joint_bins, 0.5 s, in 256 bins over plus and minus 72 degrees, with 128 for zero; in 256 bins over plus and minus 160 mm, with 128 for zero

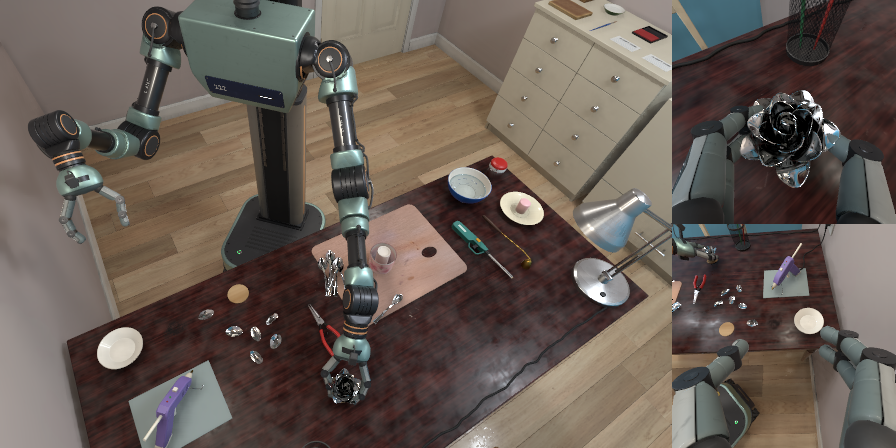R joints 35 9 105 40 -102 64, 621 -162 1032, 49 50 -71, 71 -70 -1, 80, tips 0 -49 146, 12 48 147, -12 48 147. L joints 41 22 38 33 -33 68, 760 471 784, 76 7 -65, 9 -100 0, 37, tips 0 31 144, 12 -27 147, -12 -20 145. Torso joints 670. Camera 1046 450 1830, -60 -10 -80, -25 97 7

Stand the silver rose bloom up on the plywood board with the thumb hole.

129 128 128 128 127 129 163 128 128 128 128 128 128 128 128 128 127 128 132 126 126 130 46 128 128 128 128 127 128 128 128 128 164
